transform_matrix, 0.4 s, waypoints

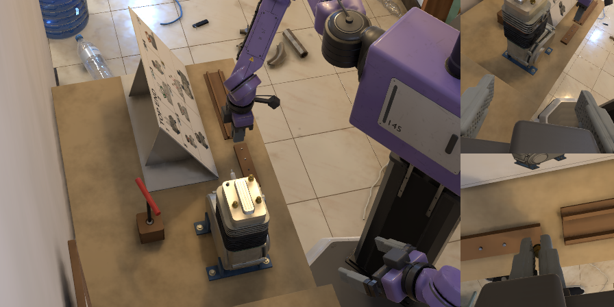R 142 -458 60, 0 0 -100, -55 -83 0, 9. L 394 63 365, -10 -80 -59, -99 13 0, 94. Base. Camera 1100 268 1592, -47 -37 -80, -66 75 5
right matrix: 0.834 -0.552 0.002 0.142 -0.552 -0.834 0.001 -0.458 0.001 -0.003 -1.000 0.060; gripper: 0.009
left matrix: -0.078 -0.992 -0.103 0.394 -0.585 0.130 -0.800 0.063 0.807 -0.002 -0.591 0.365; gripper: 0.094
base: 0.000 0.000 0.000

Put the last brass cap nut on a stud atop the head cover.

right matrix: 0.834 -0.551 0.000 0.227 -0.551 -0.834 0.001 -0.491 -0.001 -0.001 -1.000 0.203; gripper: 0.008
left matrix: -0.078 -0.992 -0.104 0.395 -0.585 0.129 -0.801 0.063 0.807 -0.002 -0.590 0.365
